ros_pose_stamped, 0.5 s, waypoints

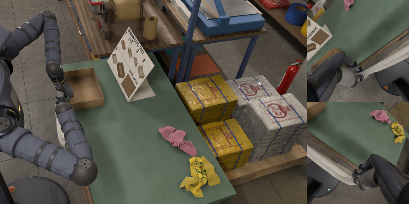R 305 -119 1072, -45 2 -89, 89 3 -45, 0, tips 14 36 123, 23 47 125, 3 46 123, -10 43 56, -22 42 51. L 306 110 1072, -46 -2 -89, -89 4 46, 0, tips 16 -35 125, 24 -48 125, 7 -46 125, -10 -43 56, -22 -41 51. Base. Camera 226 -1037 2270, 33 62 -72, 93 -36 11
right_pose: {position: {x: 0.3045, y: -0.1194, z: 1.0724}, orientation: {x: -0.681, y: -0.695, z: 0.155, w: 0.173}}
right_gripper: {position: 0.0000}
right_thumb: {thumb_x: 0.0140, thumb_y: 0.0364, thumb_z: 0.1233}
right_index: {index_x: 0.0231, index_y: 0.0474, index_z: 0.1248}
right_middle: {middle_x: 0.0026, middle_y: 0.0463, middle_z: 0.1234}
right_ring: {ring_x: -0.0102, ring_y: 0.0431, ring_z: 0.0560}
right_little: {little_x: -0.0219, little_y: 0.0421, little_z: 0.0509}
left_pose: {position: {x: 0.3055, y: 0.1100, z: 1.0723}, orientation: {x: 0.676, y: -0.698, z: -0.157, w: 0.175}}
left_gripper: {position: 0.0000}
left_thumb: {thumb_x: 0.0162, thumb_y: -0.0354, thumb_z: 0.1245}
left_index: {index_x: 0.0242, index_y: -0.0478, index_z: 0.1249}
left_middle: {middle_x: 0.0070, middle_y: -0.0464, middle_z: 0.1251}
left_ring: {ring_x: -0.0097, ring_y: -0.0433, ring_z: 0.0556}
left_little: {little_x: -0.0219, little_y: -0.0414, little_z: 0.0509}
base: {forward: 0.0000, left: 0.0000, turn_left: 0.000}

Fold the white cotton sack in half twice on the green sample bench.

right_pose: {position: {x: 0.3082, y: -0.1195, z: 1.0451}, orientation: {x: -0.680, y: -0.696, z: 0.153, w: 0.171}}
right_thumb: {thumb_x: 0.0174, thumb_y: 0.0558, thumb_z: 0.1158}
right_index: {index_x: 0.0191, index_y: 0.0357, index_z: 0.1189}
right_middle: {middle_x: 0.0050, middle_y: 0.0396, middle_z: 0.1191}
right_ring: {ring_x: -0.0104, ring_y: 0.0433, ring_z: 0.0559}
right_little: {little_x: -0.0212, little_y: 0.0418, little_z: 0.0510}
left_pose: {position: {x: 0.3092, y: 0.1095, z: 1.0448}, orientation: {x: 0.677, y: -0.699, z: -0.154, w: 0.172}}
left_thumb: {thumb_x: 0.0179, thumb_y: -0.0597, thumb_z: 0.1147}
left_index: {index_x: 0.0197, index_y: -0.0363, index_z: 0.1197}
left_middle: {middle_x: 0.0043, middle_y: -0.0370, middle_z: 0.1192}
left_ring: {ring_x: -0.0098, ring_y: -0.0428, ring_z: 0.0557}
left_little: {little_x: -0.0215, little_y: -0.0412, little_z: 0.0512}
